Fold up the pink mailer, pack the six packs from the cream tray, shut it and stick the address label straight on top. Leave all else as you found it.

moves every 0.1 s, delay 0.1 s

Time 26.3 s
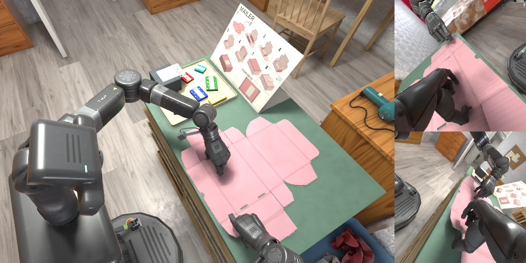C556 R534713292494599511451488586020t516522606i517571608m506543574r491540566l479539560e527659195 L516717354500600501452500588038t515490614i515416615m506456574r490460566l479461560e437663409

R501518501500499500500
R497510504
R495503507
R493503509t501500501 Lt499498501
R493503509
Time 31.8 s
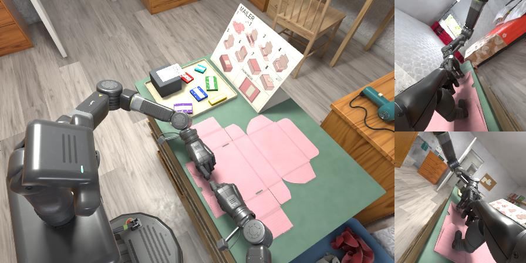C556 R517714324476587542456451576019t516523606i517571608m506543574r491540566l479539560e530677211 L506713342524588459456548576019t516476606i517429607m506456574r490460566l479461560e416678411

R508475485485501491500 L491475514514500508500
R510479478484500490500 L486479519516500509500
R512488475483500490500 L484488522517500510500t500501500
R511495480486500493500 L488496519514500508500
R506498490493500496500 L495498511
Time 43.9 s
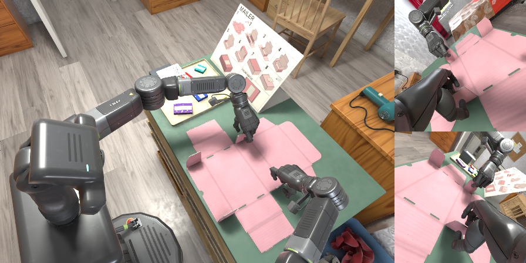C556 R573707330497600506453493588020t517522606i517571607m506544574r490540566l478539560e539657250 L545706381504600494452507588020t517478606i517429608m506456575r490460566l478461559e459658396

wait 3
R500498500
Lm501500502
hold
R499499500
Lm500500502
hold
R498490497 L496494502m500500501
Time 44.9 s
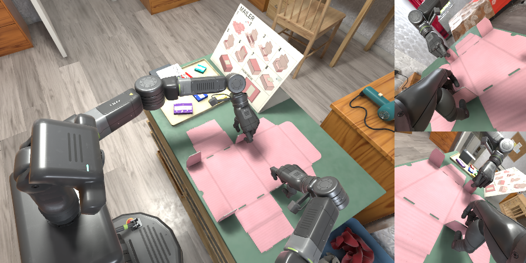C556 R573707330497600506453493588020t517522606i517571607m506544574r490540566l478539560e539657250 L545706381504600494452507588020t517478606i517429608m507457575r490460566l478461559e459658396

R498474491 L491477504
R496466477501500500500 L479468509499500500500e481486518
R492474460503500501500 L462473515498500499500m500500499e465490528
R490490447503500502500 L450490521497500499500e453501531
R491502443503500502500 L447502523496500498500e449508528
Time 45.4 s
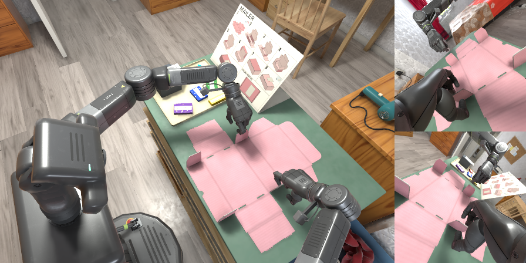C556 R572696319497600508453491588020t517522606i517571607m506544574r490540566l478539560e540653238 L535697386504600493452508588020t517478606i517429608m507457575r490460566l478461559e450654403

R491514446502499502500 L449513523
R492521451 L454521521
R493527455e489510463 L458526519
R493530457500500501500e488509467 L460529517
R494525467e490507476 L469524513
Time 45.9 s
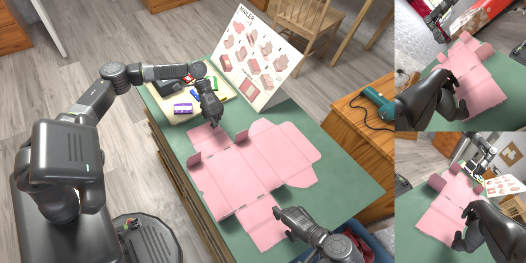C556 R568706293495599511452488587020t517522606i517571607m506544574r490540566l478539560e535658212 L511706397506599490453511587020t517478606i517429608m507457575r490460566l478461559e425659414

R496512482 L483512507
hold
hold
hold
hold
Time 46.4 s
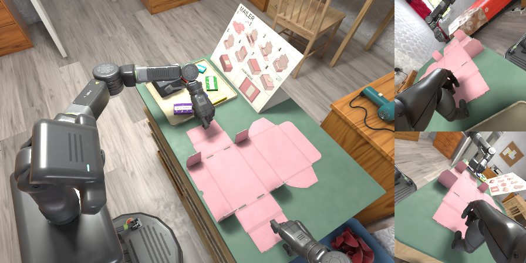C556 R566711287494599511453488587020t517522606i517571607m506544574r490540566l478539560e532659205 L505711400506599490453512587020t517478606i517429608m507457575r490460566l478461559e418661416

hold
R498511502 L498511502
R497522504 L497522505499500500500
R498525503 L497526504
R499517502 L499518501e504505498
R497509503 L501509495
